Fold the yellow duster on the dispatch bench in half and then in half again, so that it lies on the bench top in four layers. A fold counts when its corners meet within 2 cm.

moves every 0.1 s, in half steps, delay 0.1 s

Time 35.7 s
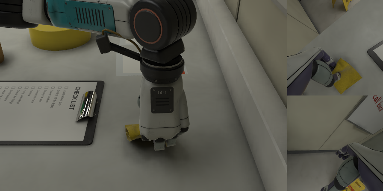C533 R425561288500600500570500428093t515490622i521603619m504605623r487605619l472601598e332513269 L502595366497582557495443582005t515462622i521442622m504443623r487442619l472440608e439547403

L500488471491500499500t500501500i500499500m500499500r500499500l501499500
L502484472488500499500t500503500i500497501m500497500r500497500l501497500
L502476472484500499500
R498498499 L501456477479500498500t500505500i499495501m500495500r500495500l500495500e500484514
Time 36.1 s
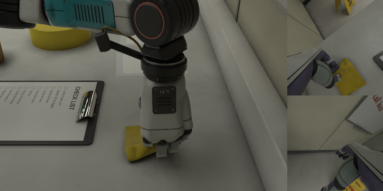C533 R425561288500600500570500428093t515490622i521603619m504605623r487605619l472601598e332513269 L503592360497586551495449586011t515465622i522439622m504439623r487439620l473437608e439546399

L500436486475500497500t500501500i499499500m500499500r500499500l500499500e502478528
L499416494471500497500t500504500i500496500m500496500r500496500l500497500e501476537
R499498502 L499408502470500499500t500506500i500494500m500494500r500494500l500495500
L499438504481500499500t500510500i500491500m500491500r500491500l500492500
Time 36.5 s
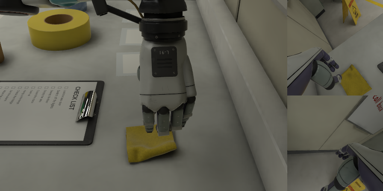C533 R425560288500600500570500428093t515490622i521603619m504605623r487605619l472601598e332513269 L503577356498594533494467594019t515469622i521436623m504435623r487435620l473433608e439542405

L499480502t500511500i500489500m500489500r500490500l500490499
Lt500509500i500491500m500491500r500491500l500491499
L500500500500500500500
L499498502i500498500
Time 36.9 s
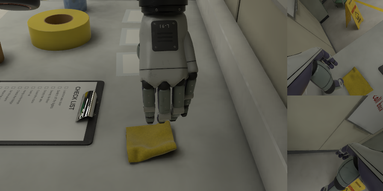C533 R425561288500600500570500428093t515490622i521603619m504605623r487605619l472601598e332513269 L503572356498596528494472596040t515480622i521425623m504424623r487424620l473423607e439540407

Lt501500500i500501500m500501500r500501500l499500500
L498504503497500501500t500503500i500497500m500498500r500498500l500497499
L496510509494500501500t500506500i500494500m500494500r500494500l500494499
L493516514491500499500t500510500i500490500m500490500r500490500l500491498
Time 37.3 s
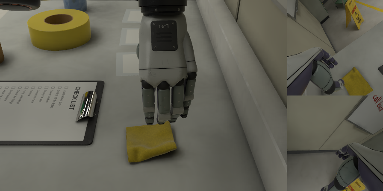C533 R425561288500600500570500428093t515490622i521603619m504605623r487605619l472601598e332513269 L503572357498596527494473596045t515482622i521423623m504423623r487422620l472420607e439540408

L491520516489500498500t500511500i500489500m500489500r500489500l500491497
L490520518488500499500t500512500i500489499m500489500r500489500l500491497
L490520518487500501500t500511500i500490498m500489500r500490500l500492497
L493520517488500499500t500511500i500490498m500489500r500490500l500492496
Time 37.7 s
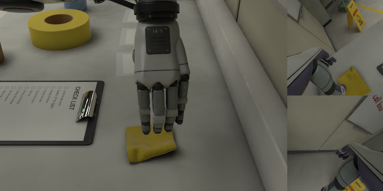C533 R425561288500600500570500428093t515490622i521603619m504605623r487605619l472601598e332513269 L501577360499598518494482598073t515496622i521408622m504408623r487408620l472408603e438545417

L492522519488500499500t500511500i500490497m501489500r500489500l500492496
L490520518488500499500t500509500m501492500r501494500l500494497
L490520518488500499500
L490522518488500499500m500498500r500498499
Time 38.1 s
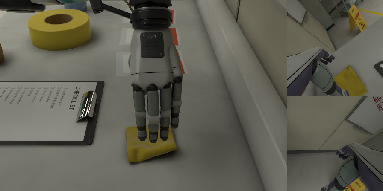C533 R425561288500600500570500428093t515490622i521603619m504605623r487605619l472601598e332513269 L499582364500600510494490599093t515509622i521397619m504396623r488397620l472399599e436548426

L493522517488500499500
L493522514490500500500
L494524513493500500500r500499500
L496524509
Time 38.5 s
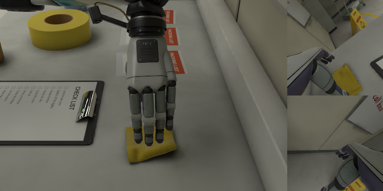C533 R425561288500600500570500428093t515490622i521603619m504605623r487605619l472601598e332513269 L498587367500600502494498600093t515510622i521397619m504395623r487395619l472399599e433550433

L495524507
L497520505
L497516505
L499508502
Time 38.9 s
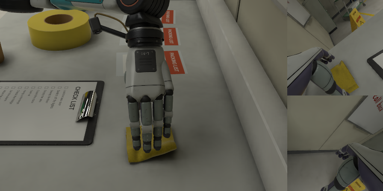C533 R425561288500600500570500428093t515490622i521603619m504605623r487605619l472601598e332513269 L497592368500600501494499600093t515510622i521397619m504395623r487394619l472399599e432552436

hold
hold
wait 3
L498500496
L497500493
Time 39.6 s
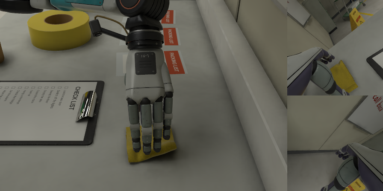C533 R425561288500600500570500428093t515490622i521603619m504605623r487605619l472601598e332513269 L497593368500600501494499600093t515510622i521397619m504395623r487395619l472399599e432552436

hold
hold
L499500502
L499510504497498501500
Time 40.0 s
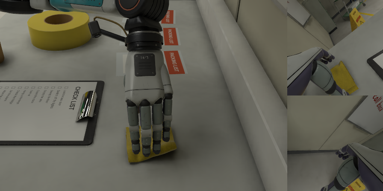C533 R425561288500600500570500428093t515490622i521603619m504605623r487605619l472601598e332513269 L497593367500600501494499600093t515510622i521397619m504395623r487395619l472399599e432552436

L500522507496498499500
L500526507
L498524503
L498518499
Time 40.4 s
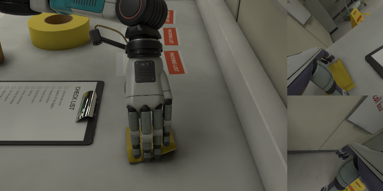C533 R425561288500600500570500428093t515490622i521603619m504605623r487605619l472601598e332513269 L497597368500600499493501600093t515510622i521397619m504395623r487395619l472399599e431554437

L498512499
hold
hold
L500498500
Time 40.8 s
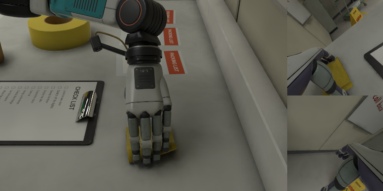C533 R425561288500600500570500428093t515490622i521603619m504605623r487605619l472601598e332513269 L497601368500600499493501600093t515510622i521397619m504395623r487395619l472399599e431555437

hold
Lt500498500i500501501m500502500r500502500l500501501
Lt500496501m500501500
L499500497499502502500t500491501i500504501m500502500r500504500l500503501
Lt500498500i500502501m500502500l500501501
Lt500498499i500503501m500504500r500504500l500502501
L500498500t500499499i500501500m500504500r500503500l500500501
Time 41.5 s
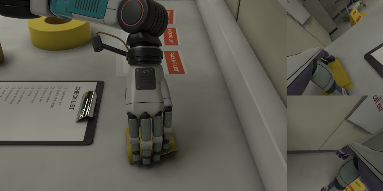C533 R425561288500600500570500428093t515490622i521603619m504605623r487605619l472601598e332513269 L497601368499600498494502600091t515504623i521400620m504397623r488398619l472401600e431555436

L499498497t500498499i500503501m500504500r500504500l500501501
Lt500496500i500503501m500504500r500504500l500501501
Li500501500m500504500l500503501
Li500502501l500503501
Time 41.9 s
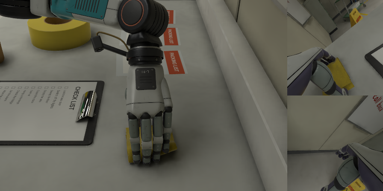C533 R425561288500600500570500428093t515490622i521603619m504605623r487605619l472601598e332513269 L497600367499600498494502600086t515503622i521402621m504401623r488402619l472402600e431555436

Lt500496500m500501500r500503500l500504502
Lt500492500i500504501m500501500r500503500l500504502
Lt500488500i500505501m500503500r500504500
Li500505501r500503500l500503501
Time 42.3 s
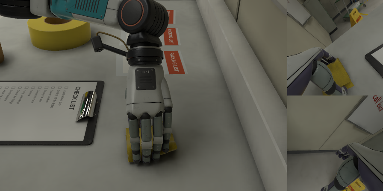C533 R425561288500600500570500428093t515490622i521603619m504605623r487605619l472601598e332513269 L497600367499600498494502600078t515498622i521405622m504404623r488406619l472407603e431555436

Lt500496500m500503500r500504500l500503501
Lt500499500i500503501m500504500r500505500l500504501
Lt500501500l500503501
Lt500501500i500501500r500503500l500503501
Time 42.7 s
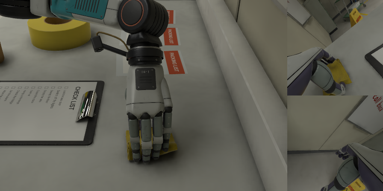C533 R425561288500600500570500428093t515490622i521603619m504605623r487605619l472601598e332513269 L497600367499600498494502600066t515490622i521410623m504408623r488411619l472411604e431555436

Lr500502500
Lt500501500r500502500
L498500499t500501500
L499498497501500498500t500504500i500498500m500498500r500497500l500497499
L501498496i500499500m499500500r500496500
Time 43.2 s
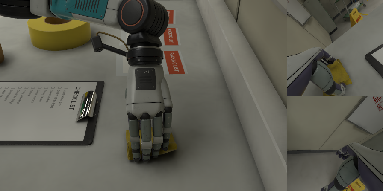C533 R425561288500600500570500428093t515490622i521603619m504605623r487605619l472601598e332513269 L497601367499600498494502600066t515491622i521411623m504410623r488415619l472414605e431555436

L500498493t500507500i500496499m500496500r500491500l500493497
L498500492t500503500i500499500m500499500r500496500l500498499
L500498493t500505500i500496499m500496500r500495500l500497499e501494498
L500498493t500507500i500494499m500494500r500494500l500497499
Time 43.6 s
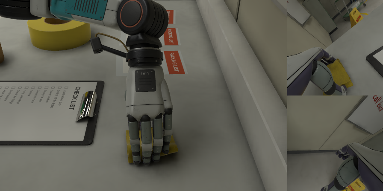C533 R425561288500600500570500428093t515490622i521603619m504605623r487605619l472601598e332513269 L497600366500600499494501600073t515496622i521408622m504408623r488408619l472409603e432555435

Lt500511500i500491498m500491500r500490500l500494498
Lt500508500r500493500l500494497
Lr500496500l500495498
hold
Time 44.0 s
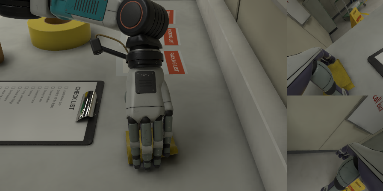C533 R425561288500600500570500428093t515490622i521603619m504605623r487605619l472601598e332513269 L497600365500600499494501600089t515505622i521401621m504401623r488400620l472404601e432555434

L499496502t500501500i500498500m500497500r500497500l500497498
L499490502l500498499
L501484503t500502500i500498499m500497500l500498499
L501474503r500499500
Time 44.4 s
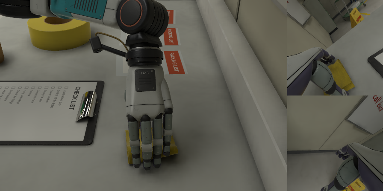C533 R425561288500600500570500428093t515490622i521603619m504605623r487605619l472601598e332513269 L497599365500600499494501600093t515509622i521398620m504396623r488395619l472399599e432554435

L496462502
L488450499
L479444495
L470446491
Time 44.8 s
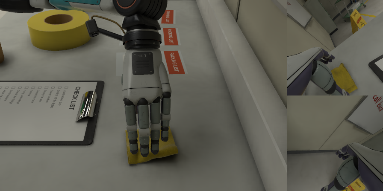C533 R425561288500600500570500428093t515490622i521603619m504605623r487605619l472601598e332513269 L496592365500600499494501600093t515510622i521397619m504395623r488395619l472399599e432552436

L464452490
L462454488
L462456488500500500500
L468462490
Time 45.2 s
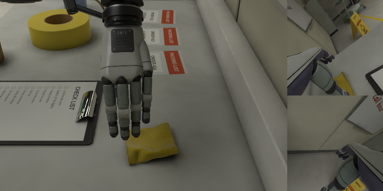C533 R425561288500600500570500428093t515490622i521603619m504605623r487605619l472601598e332513269 L489581363500600499494501600093t515510622i521397619m504395623r488395619l472399599e431548440

L476474493
L488488497
hold
hold
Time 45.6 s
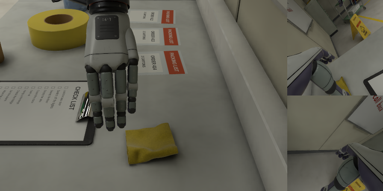C533 R425561288500600500570500428093t515490622i521603619m504605623r487605619l472601598e332513269 L483575362501600499494501600093t515510622i521397619m504395623r488395619l472399599e430546442

hold
L499498502
hold
hold
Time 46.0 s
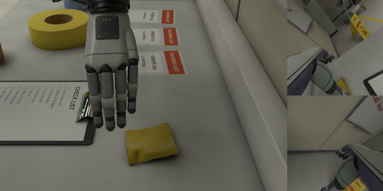C533 R425561288500600500570500428093t515490622i521603619m504605623r487605619l472601598e332513269 L484575362500600499494501600093t515510622i521397619m504395623r488395619l472399599e430546442

hold
hold
hold
hold
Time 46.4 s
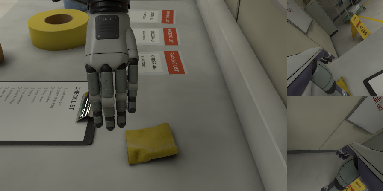C533 R425561288500600500570500428093t515490622i521603619m504605623r487605619l472601598e332513269 L484575362500600499494501600093t515510622i521397619m504395623r488395619l472399599e430546442

done
